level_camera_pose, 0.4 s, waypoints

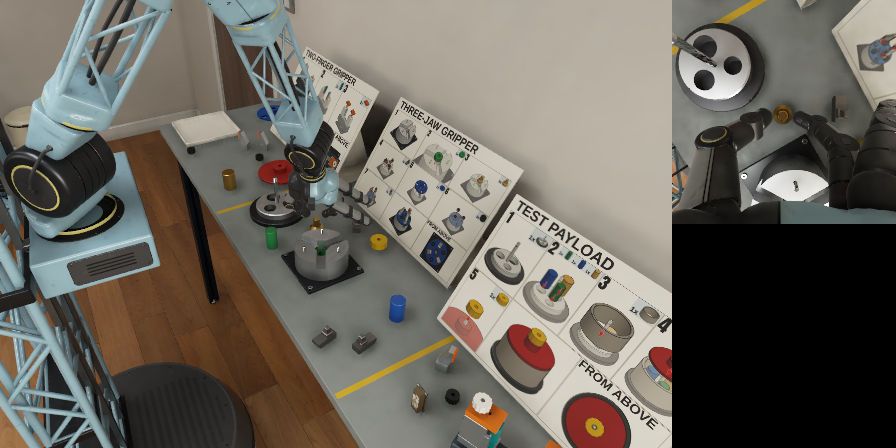R -45 721 994, 2 90 43, 100 0 -5, 27, tips 0 -28 175, 30 121 160, 0 23 178, -30 125 157. Camera 784, 0 61 79, 100 0 0
R489680499502590543600500495027t500500500i500500500m500500500r500500500

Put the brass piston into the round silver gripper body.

R489686499502590543600500495029t500501500i500503497m500502501
